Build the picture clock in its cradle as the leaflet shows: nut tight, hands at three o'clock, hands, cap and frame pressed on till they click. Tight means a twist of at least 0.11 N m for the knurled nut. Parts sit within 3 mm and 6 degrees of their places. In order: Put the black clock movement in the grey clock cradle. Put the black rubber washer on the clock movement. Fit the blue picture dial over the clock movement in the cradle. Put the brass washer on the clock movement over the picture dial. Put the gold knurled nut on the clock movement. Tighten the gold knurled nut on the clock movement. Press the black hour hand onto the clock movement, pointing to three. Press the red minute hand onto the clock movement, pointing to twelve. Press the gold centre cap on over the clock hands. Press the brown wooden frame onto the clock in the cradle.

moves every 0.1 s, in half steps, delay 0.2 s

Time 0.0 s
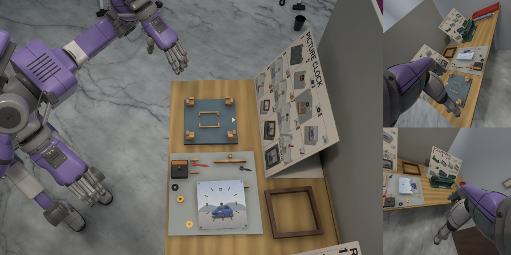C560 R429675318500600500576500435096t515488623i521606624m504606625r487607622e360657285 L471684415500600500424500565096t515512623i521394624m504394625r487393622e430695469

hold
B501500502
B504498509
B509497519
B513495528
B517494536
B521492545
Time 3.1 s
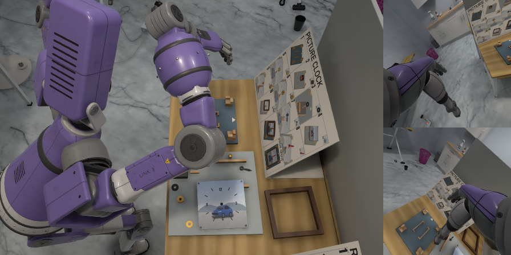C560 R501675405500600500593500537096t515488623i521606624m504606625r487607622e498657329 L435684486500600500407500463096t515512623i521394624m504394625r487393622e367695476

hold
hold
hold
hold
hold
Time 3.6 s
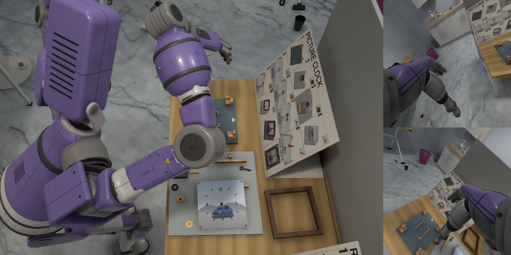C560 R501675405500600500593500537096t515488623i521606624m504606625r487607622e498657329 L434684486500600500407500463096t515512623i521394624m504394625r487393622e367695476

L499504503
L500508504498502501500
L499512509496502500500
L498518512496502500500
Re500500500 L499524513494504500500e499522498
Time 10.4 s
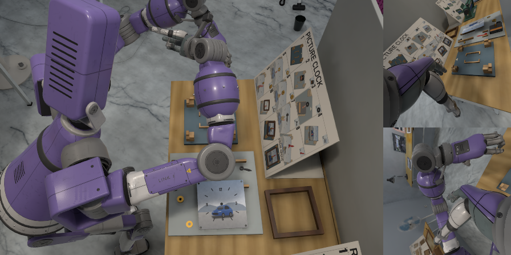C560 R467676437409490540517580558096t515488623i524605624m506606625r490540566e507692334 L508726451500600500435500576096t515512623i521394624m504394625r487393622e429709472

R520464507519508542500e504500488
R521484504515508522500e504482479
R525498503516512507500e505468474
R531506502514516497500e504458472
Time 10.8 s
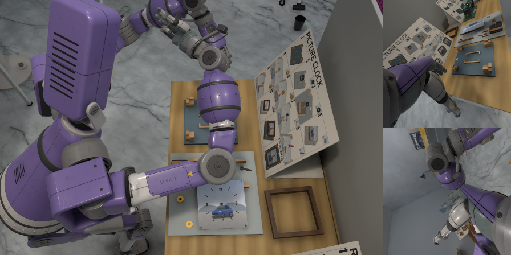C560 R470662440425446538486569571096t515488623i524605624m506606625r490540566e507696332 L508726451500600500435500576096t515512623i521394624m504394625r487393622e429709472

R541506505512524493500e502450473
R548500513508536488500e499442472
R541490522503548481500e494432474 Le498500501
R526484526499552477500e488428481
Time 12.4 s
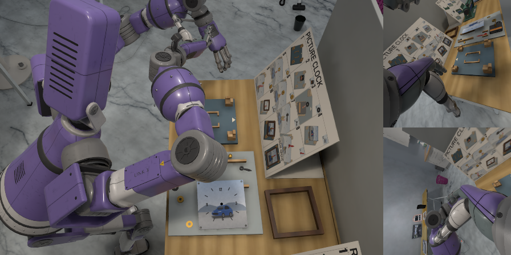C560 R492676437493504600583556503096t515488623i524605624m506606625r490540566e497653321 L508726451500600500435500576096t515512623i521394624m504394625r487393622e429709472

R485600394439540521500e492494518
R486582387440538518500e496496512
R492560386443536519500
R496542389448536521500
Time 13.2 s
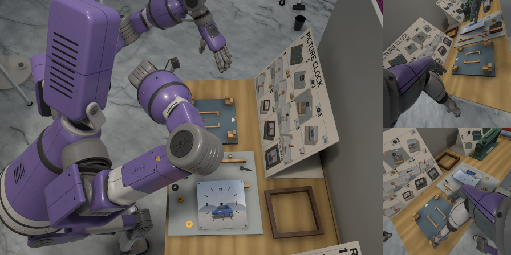C560 R490714390529580553541539418096t515488623i524605624m506606625r490540566e495650322 L508726451500600500435500576096t515512623i521394624m504394625r487393622e429709472

R485492431470526523500
R482488440473522524500
R483486449477518522500
R484486457480514521500
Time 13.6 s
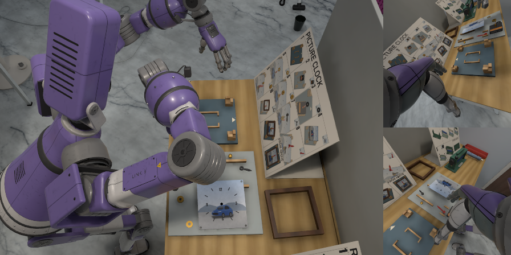C560 R488714371522594525518522404096t515488623i524605624m506606625r490540566e496651317 L508726451500600500435500576096t515512623i521394624m504394625r487393622e429709472

R485486463482512518500
R486488471485510515500
R488488477488508513500
R492490480491506510500
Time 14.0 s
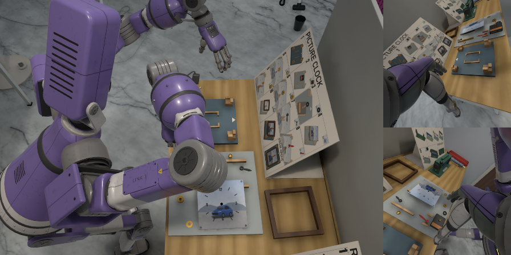C560 R484711360509599508505508400096t515488623i524605624m506606625r490540566e497652314 L508726451500600500435500576096t515512623i521394624m504394625r487393622e429709472

R495492487492504507500
R497496493495502504500
R497500499499500503500
hold
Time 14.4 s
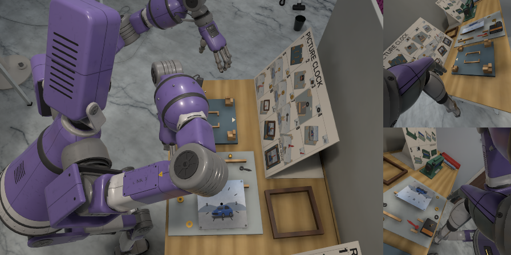C560 R482709356501600501500501400096t515488623i524605624m506606625r490540566e497652312 L508726451500600500435500576096t515512623i521394624m504394625r487393622e429709472

R500500500
hold
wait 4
R500516500t500505501i500492501m500495500 L496508502t500495501i500505501m500505500r500505500
R498534501t500510501i500486501m500489500e506510508 L493520503t500490501i500510501m500511500r500511500
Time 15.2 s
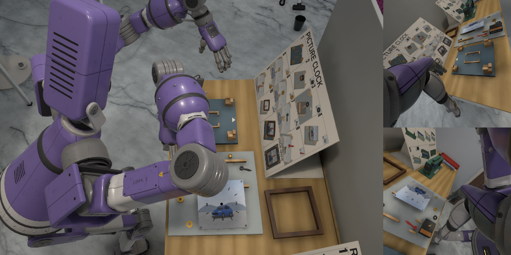C560 R481709355500600500500500400096t515488623i524605624m506606625r490540566e497653312 L508726451500600500435500576096t515512623i521394624m504394625r487393622e429709472

R496562502t500511501i500487501m500488500e512522514 L491540504500498500500t500489501i500512501m500512500r500512500
R494584502500498500500t500506500i500496500m500490500e519534520 L488556503t500487500i500512500m500512500r500512500
R494594502t500505500i500498500e521542526 L492552501t500488500i500511500m500512500r500512500
R494588502t500504501i500498500m500499500e521542524 L496534502t500488500i500511500m500512500r500512500
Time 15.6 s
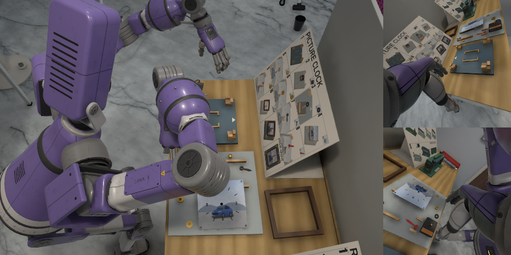C560 R481716355500600500500500400083t515497624i524593626m506597625r490540566e499655314 L506730452500600500435500576084t515503624i521404626m504403625r488403622e426711473

R496568500t500511501i499494500m500497500r500500498e516536517 L498516501t500487500i500511500m500512500r500512500
R497546499t500503500i500501500m500499500r500499500e511526511 L500506500t500488500i500512500m500512500r500512500
R500524500t500506500i500499500m500496500r500500499e504512505 Lt500490500i500512500m500512500r500512500
Rt500496499i500503500m500501500r500500501e501504502 Lt500491500i500505500m500505500r500505500
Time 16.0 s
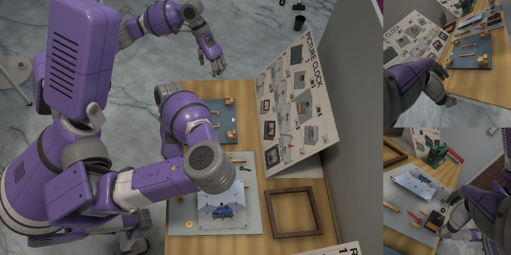C560 R480734356500600500501500400072t515503625i524589626m506592625r490540566e503664319 L505738452500600500435500576055t515488624i521418626m504418625r488418622e423715473

Lt500498500i500505500m500505500r500505500
Ri500501500 Lt500497500
Lt500498499i500503499m500502499
Lt500499500i500501500m500501500
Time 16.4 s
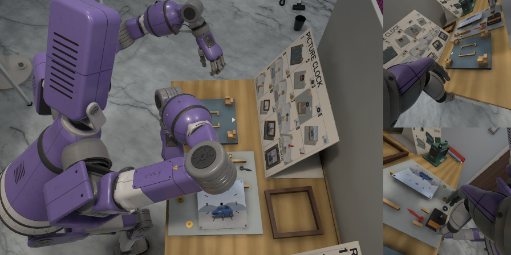C560 R480737356500600500501500400071t515505624i523591626m506590625r490540566e504666319 L505738452500600500435500576034t515477624i521428626m504428625r488428622e423715473

Lt500499500
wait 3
R498520501
R496540502
R498550501
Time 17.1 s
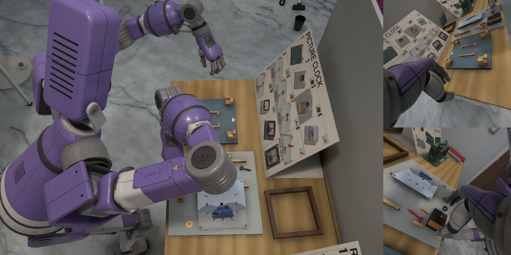C560 R480738356500600500501500400073t515503624i524591626m506591625r490540566e504666319 L505738452500600500435500576030t515476624i521431626m504431625r488430622e423715473

R498550501e508526514
R500542500e505522513
R500530500e504518509
R500516500e500508506
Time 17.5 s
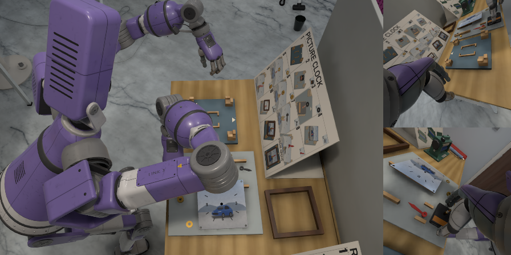C560 R479748356500600500501500400073t515503624i524591626m506591625r490540566e505672322 L505738452500600500435500576030t515476624i521431626m504431625r488430622e423715473

Re499500503
hold
hold
Rt500504500i500499500m500497500
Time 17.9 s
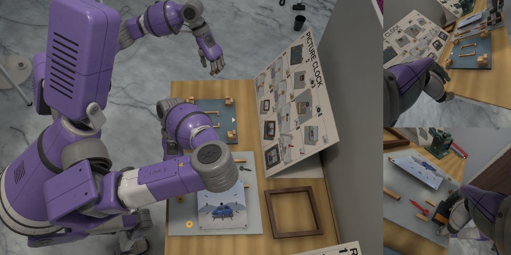C560 R479751356500600500501500400073t515503624i524591626m506591625r490540566e506674323 L505738452500600500435500576030t515476624i521431626m504431625r488430622e423715473

Rt500506500i500496500m500495500
Rt500506500
Rt500506500i500496500m500495500
Rt500505500i500496500m501495500
Rt500505500i500496500m501495500
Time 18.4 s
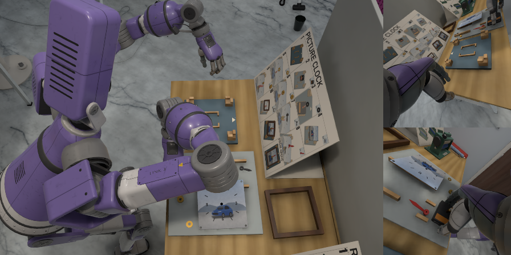C560 R479751356500600500501500400065t515508624i524587626m506587625r490540566e506673323 L505738452500600500435500576030t515476624i521431626m504431625r488430622e423715473

Rt500499500i500496500m501500500
Rt500503500i500499500m500499500
Rt500511500i500497500m499495499r500500498
Rt501518499i499494500m499492499r500500497
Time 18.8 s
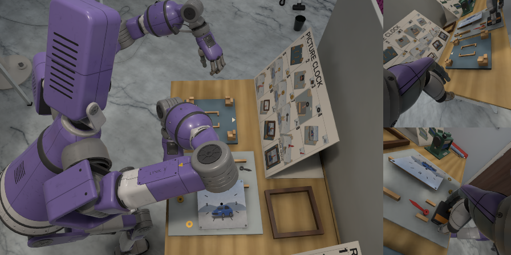C560 R479751356500600500501500400060t515510624i524584626m507584626r490540566e506673323 L505738452500600500435500576030t515476624i521431626m504431625r488430622e423715473

Rt501519498i499493499m500491498
Ri499491499m500490498r500500497
Rr500500497
R500498500
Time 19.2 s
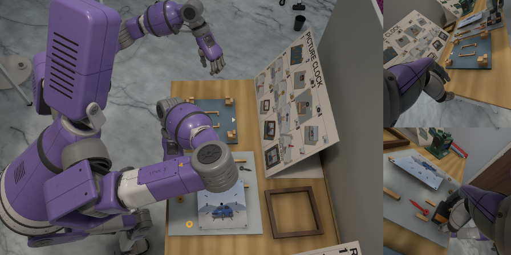C560 R479751356500600500501500400057t515512625i523584625m506584625r490540563e506673323 L505738452500600500435500576030t515476624i521431626m504431625r488430622e423715473

R500490500500502500500r500500497
R501478502500508500500
R504464509500518500500
R509456518500526500500r500501498
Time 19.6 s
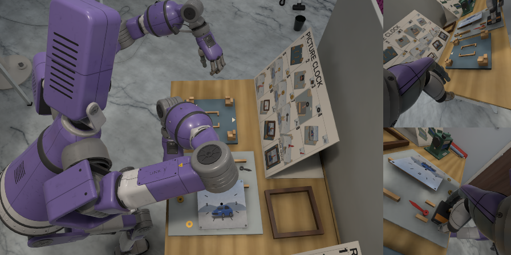C560 R479750356500600500499500400057t515512624i523584625m506584625r490540559e506673323 L505738452500600500435500576030t515476624i521431626m504431625r488430622e423715473

R515464526500530500500
R519476535500534500500e497492508
R515488526498536501500r500501499e499498507
R509496516500538500500e499498498
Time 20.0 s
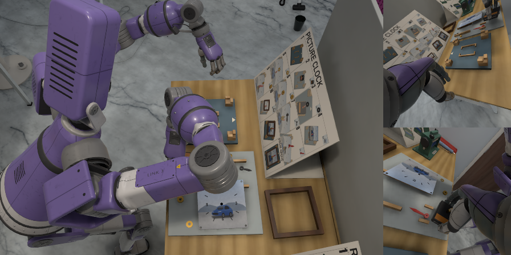C560 R482742361500600500480500402057t515512624i523584625m506584625r490541557e505670321 L505738452500600500435500576030t515476624i521431626m504431625r488430622e423715473

R506498508500538500500
R503498507500538500500r500501499
R503498507500538500500
R506498508502538499500
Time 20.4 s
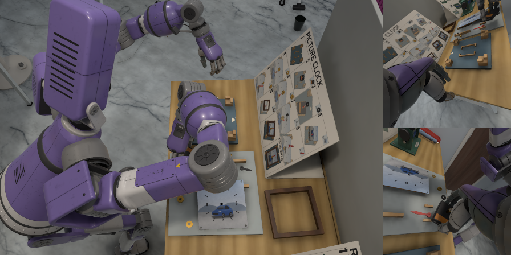C560 R484741364500600499453500412057t515512624i523584625m506584625r490542557e505670322 L505738452500600500435500576030t515476624i521431626m504431625r488430622e423715473

R506498508502536499500e501500487
R506498508500536500500e499494487
R506496510500538500500
R505496511500538500500
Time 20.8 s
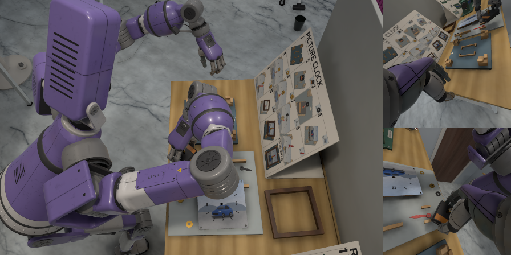C560 R484740366500600500431500428057t515512624i523584625m506584625r490543556e506671319 L505738452500600500435500576030t515476624i521431626m504431625r488430622e423715473

R504498509501536502500
R506498510500538500500e500500485
R506498510500538500500e499496481
R506498510502538499500
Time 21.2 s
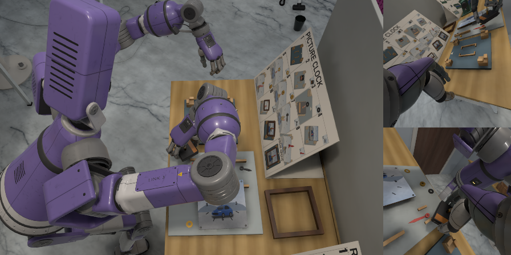C560 R486740368500600500413500451057t515512624i523584625m506584625r490543556e506671315 L505738452500600500435500576030t515476624i521431626m504431625r488430622e423715473

R506498510502536499500e505516474
R506498510500536500500e505520476
R505498513500538500500
R505498513500538500500
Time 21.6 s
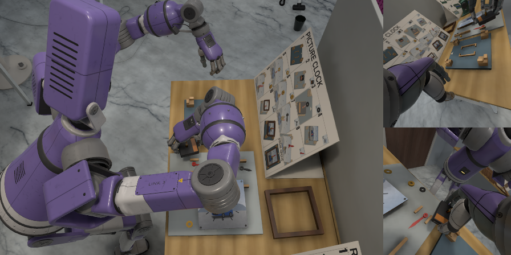C560 R487739370500600500403500477057t515512624i523584625m506584625r490543556e506672311 L505738452500600500435500576030t515476624i521431626m504431625r488430622e423715473

R505498513500538500500
R507498512501538502500
R507498512501538502500
R507498512500538500500e499510472
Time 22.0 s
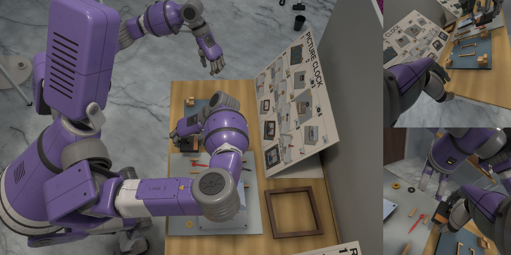C560 R488739373500600499400500505057t515512624i523584625m506584625r490543556e506674306 L505738452500600500435500576030t515476624i521431626m504431625r488430622e423715473

R507498512502538499500e498508475
R508498514502538499500e495496478
R508498514500536500500
R508498514500536500500
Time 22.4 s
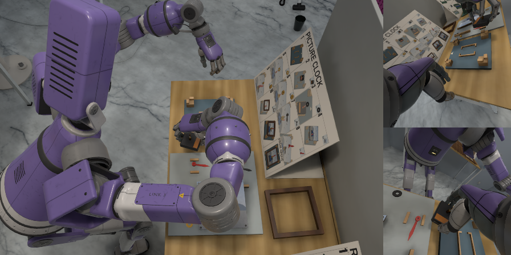C560 R490739376500600500406500534057t515512624i523584625m506584625r490543556e506675301 L505738452500600500435500576030t515476624i521431626m504431625r488430622e423715473

R507498512500538500500
R508496514502538499500
R508498514502536499500e497504482
R508498514500538500500t500518498i500492500
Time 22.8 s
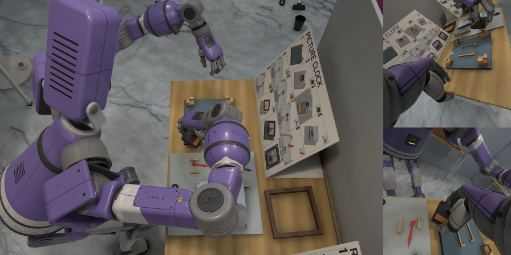C560 R492738379500600500419500559057t515512624i523584625m506584625r490543556e505674298 L505738452500600500435500576030t515476624i521431626m504431625r488430622e423715473

R508498514500538500500
R506498515500538500500
R506498515500538500500
R508498514502538499500e494490490
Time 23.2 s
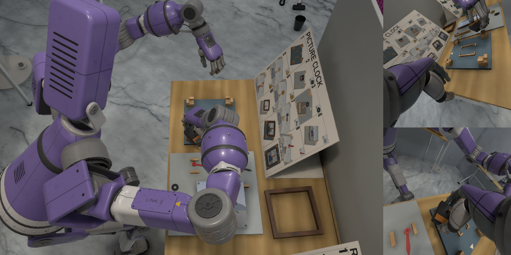C560 R493738382500600500439500579057t515512625i524584625m506584625r490543556e504673294 L505738452500600500435500576030t515476624i521431626m504431625r488430622e423715473

R507498512502536499500e494492492
R507498512500538500500e496494495
R507498512500538500500e498498494
R505498513500538500500e499500498
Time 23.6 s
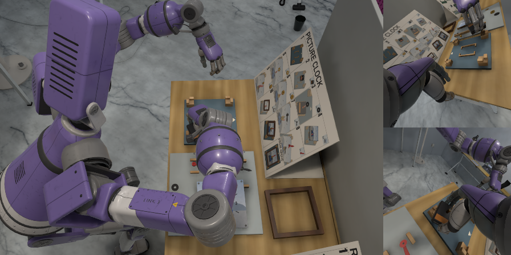C560 R495738385500600500463500593057t515512625i524584626m506584625r490543556e503670293 L505738452500600500435500576030t515476624i521431626m504431625r488430622e423715473

R505498513500538500500e500500500
R505498513500538500500e502502504
R507500512500538500500e501498508
R507500512500538500500e503500507
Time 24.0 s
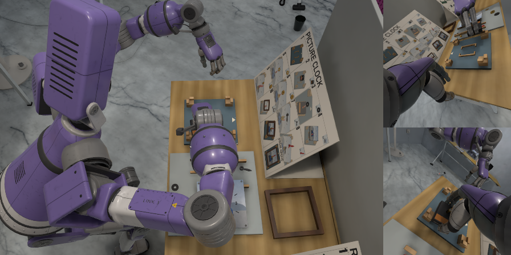C560 R496737388500600500490500600057t515512625i524584626m506584625r490543556e502670293 L505738452500600500435500576030t515476624i521431626m504431625r488430622e423715473

R507500512500540500500e503498512
R505500513502540499500
R505498511502538499500
R506498510500538500500
